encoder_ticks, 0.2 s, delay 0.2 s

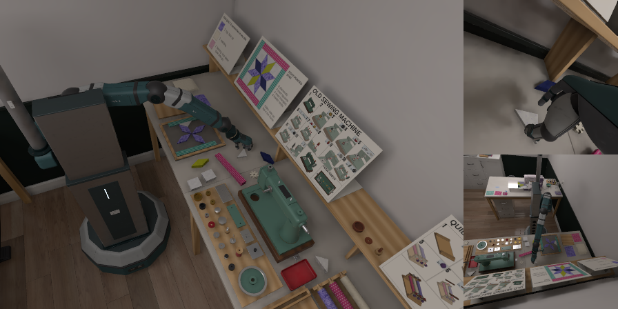R joints 108 77 53 13 16, -150 -728 52, 15 -8 -99, -51 -86 -1, 28, tips 15 17 124, 15 76 126, 6 44 74. Torso joints 687. Base. Camera -1093 -155 1247, 58 -31 -75, -40 -91 7
3275,2920,2648,2194,2231,28,15,17,124,15,76,126,6,44,74,687,0,0,2048

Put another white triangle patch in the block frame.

3276,2989,2584,2184,2230,27,15,17,124,15,76,125,6,44,74,687,0,0,2048
